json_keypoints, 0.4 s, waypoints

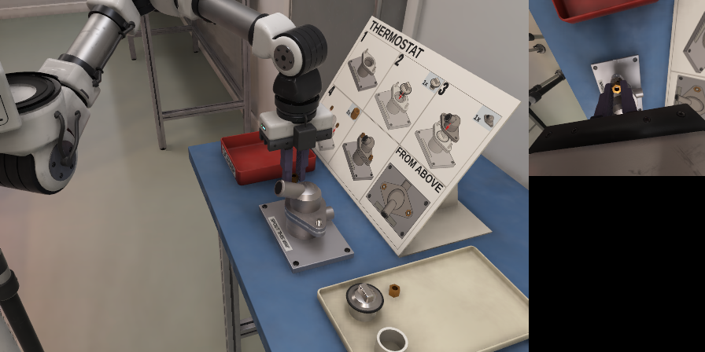R 623 -144 91, 1 0 -100, 98 -18 1, 14. Camera 231 -688 568, 42 69 -58, 86 -52 0
{"arm": {"points": [622.4, -143.7, 211.0, 606.5, -140.5, 90.9, 640.4, -146.6, 91.2]}}

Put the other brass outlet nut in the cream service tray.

{"arm": {"points": [622.3, -143.9, 225.9, 611.4, -141.3, 105.8, 635.4, -145.7, 106.0]}}
